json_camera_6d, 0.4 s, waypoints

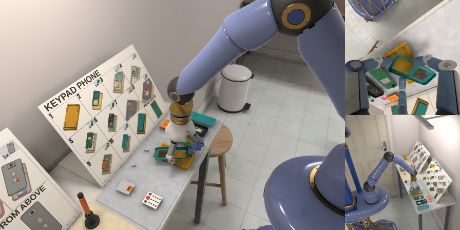R 25 124 819, 1 75 66, -100 -1 3, 53, tips 0 -34 138, 30 17 138, -30 17 138. Base. Camera 1467, -1 -76 -65
{"arm": {"position": [0.025, 0.124, 0.819], "rotation": [-0.025, 0.657, -0.753, -1.000, -0.009, 0.025], "gripper": 0.053, "thumb": [0.000, -0.034, 0.138], "index": [0.030, 0.017, 0.138], "middle": [-0.030, 0.017, 0.138]}, "base": [0.000, 0.000, 0.000]}

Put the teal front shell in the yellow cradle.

{"arm": {"position": [0.029, 0.127, 0.820], "rotation": [-0.249, 0.638, -0.729, -0.968, -0.156, 0.194], "gripper": 0.038, "thumb": [0.000, -0.033, 0.137], "index": [0.027, 0.016, 0.137], "middle": [-0.028, 0.016, 0.138]}, "base": [0.000, 0.000, 0.000]}
